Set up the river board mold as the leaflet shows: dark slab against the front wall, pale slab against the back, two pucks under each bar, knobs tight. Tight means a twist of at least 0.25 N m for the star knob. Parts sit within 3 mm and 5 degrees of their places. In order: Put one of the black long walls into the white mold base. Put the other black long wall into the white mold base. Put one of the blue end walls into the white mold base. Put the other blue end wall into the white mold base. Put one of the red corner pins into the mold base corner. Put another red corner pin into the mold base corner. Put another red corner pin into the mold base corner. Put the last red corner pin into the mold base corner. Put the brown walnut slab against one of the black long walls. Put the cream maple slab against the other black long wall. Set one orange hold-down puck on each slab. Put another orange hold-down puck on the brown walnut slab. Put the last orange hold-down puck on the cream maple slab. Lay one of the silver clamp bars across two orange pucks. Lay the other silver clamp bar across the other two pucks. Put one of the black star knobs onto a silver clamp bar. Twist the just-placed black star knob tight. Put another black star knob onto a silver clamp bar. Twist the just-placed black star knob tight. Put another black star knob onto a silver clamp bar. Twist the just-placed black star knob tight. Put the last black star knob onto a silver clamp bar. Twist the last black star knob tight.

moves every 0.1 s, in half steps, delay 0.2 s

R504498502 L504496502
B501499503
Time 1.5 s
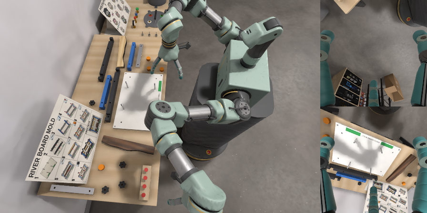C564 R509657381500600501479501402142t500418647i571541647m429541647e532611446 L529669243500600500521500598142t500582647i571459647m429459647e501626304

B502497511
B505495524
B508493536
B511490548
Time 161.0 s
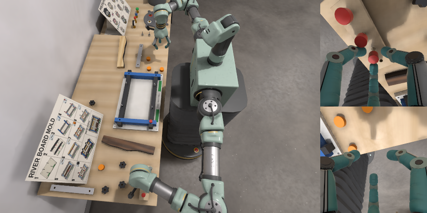C564 R499706471499600499576501565056t500464646i531518647m469518646e545664522 L480729258500600500400500506031t500523646i520488646m480489647e545660233

Lt500496500i496502500m503502500
Lt500496500i496503500m504503500
Lt500496500i496503500m504502500
Lt500495497i493504496m507504496
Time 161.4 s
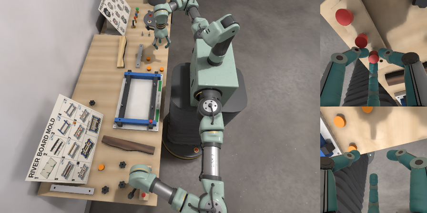C564 R499706471499600499576501565056t500464646i531518647m469518646e545664522 L479729258500600500400500506020t500518646i516491646m485491646e545660233

Lt500483490i478512485m521512485
Lt500473483i467519472m533519472
Lt500471481i465520469m535520469
hold
hold
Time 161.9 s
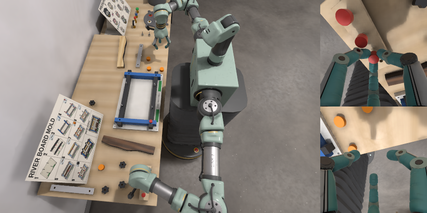C564 R499706471499600499576501565056t500464646i531518647m469518646e545664522 L479729258500600500400500506014t500515645i512493646m487493645e545660233

hold
L503492499
L501484498
L501472498
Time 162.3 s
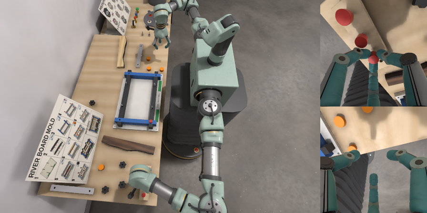C564 R499706471499600499576501565056t500464646i531518647m469518646e545664522 L479729258500600500400500506013t500514645i512493645m487492645e545660233

L501462498
L504450497
L504440500
L504430500
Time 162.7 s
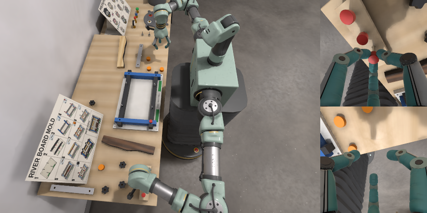C564 R499706471499600499576501565056t500464646i531518647m469518646e545664522 L479725258500600500400500506013t500514645i512493645m487492645e545660233

L502424505
L492426516
L481436535
L469458563
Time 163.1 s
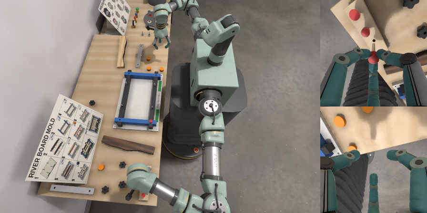C564 R499706471499600499576501565056t500464646i531518647m469518646e545664522 L480714258500600500400500506013t500514645i512493645m487492645e546659233

L459478585
Re497500501 L453492602e401496520
L448496606
L445498609
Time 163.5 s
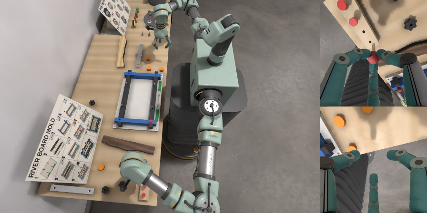C564 R499706471499600499576501565056t500464646i531518647m469518646e545664522 L474707268500600500400500506013t500514645i512493645m487492645e538659234

L445498609
L446500610
L447496608e392498554
L448496606
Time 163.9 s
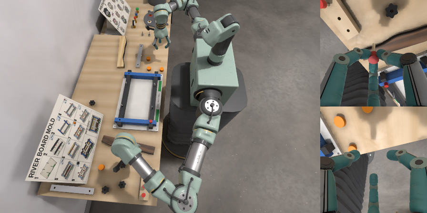C564 R499706471499600499576501565056t500464646i531518647m469518646e545663522 L465707286500600499400500506013t500514645i512493645m487492645e520658239

L446494605
L447496603
L447496603
L448498606
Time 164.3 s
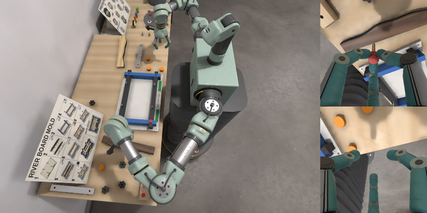C564 R499706471499600499576501565056t500464646i531518647m469518646e545663522 L456707303500600500400500506013t500514645i512493645m487492645e502658248

L449496609
L450498607
L453498602
L454498591
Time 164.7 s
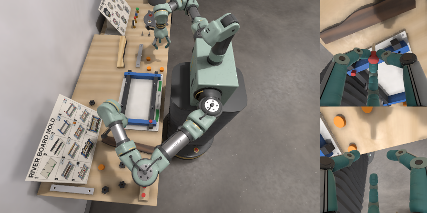C564 R499706471499600499576501565056t500464646i531518647m469518646e545663522 L448707319500600500400500506013t500514645i512493645m487492645e487658261

L458498579
L465504561
L475514543
L485524524
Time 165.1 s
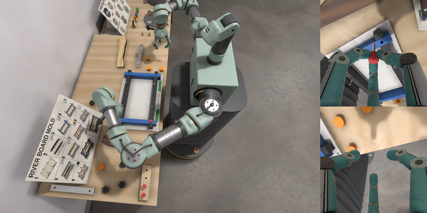C564 R499706471499600499576501565056t500464646i531518647m469518646e545663522 L439707336500600500400500506013t500514645i512493645m487492645e476658275

L493528510
L499524502t500473482i465519469m534521469
L504518497
hold
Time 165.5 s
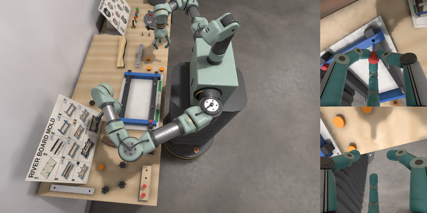C564 R499706471499600499576501565056t500464646i531518647m469518646e545663522 L436711341500600500400500506013t500514645i512493645m487492645e473660281

hold
L501498498
hold
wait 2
L503502499
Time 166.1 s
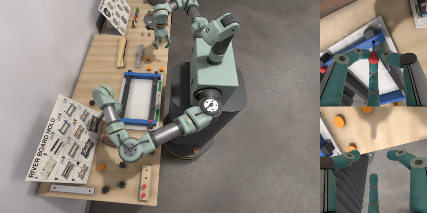C564 R499706471499600499576501565056t500464646i531518647m469518646e545663522 L436713341500600500400500506013t500514645i512493645m487493645e473662281

L504504497497500501500
L502506496
L502506496496500503500
L500504496497500501500
hold
